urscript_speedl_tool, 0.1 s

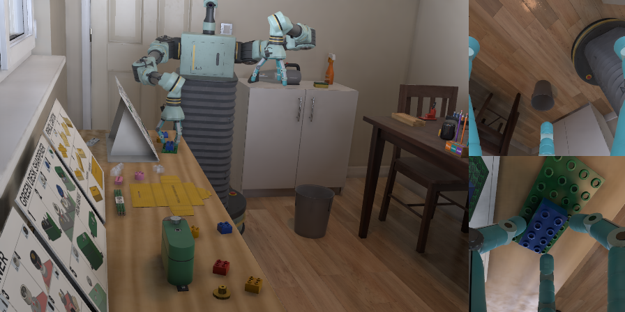R -219 557 2007, 0 100 -2, 100 0 8, 53, tips 0 -34 147, 32 17 148, -29 17 147. L 185 294 2150, 0 100 0, -100 0 -7, 142, tips 0 82 147, 71 -41 147, -71 -41 147. Base. Camera 598, 2 29 96, 100 -7 0

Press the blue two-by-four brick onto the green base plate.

speedl(in_tool([-0.004, -0.013, -0.019, 0.00, 0.00, 0.00]), a=5) # right
rq_move(162) # right
set_thumb([0.000, 0.000, 0.000]) # right
set_index([0.000, 0.000, 0.000]) # right
set_middle([0.000, 0.000, 0.000]) # right
speedl(in_tool([0.000, 0.000, 0.000, 0.00, 0.00, 0.00]), a=5) # left
rq_move(0) # left
set_thumb([0.000, 0.000, 0.000]) # left
set_index([0.000, 0.000, 0.000]) # left
set_middle([0.000, 0.000, 0.000]) # left
set_base([0.000, 0.000, 0.00])
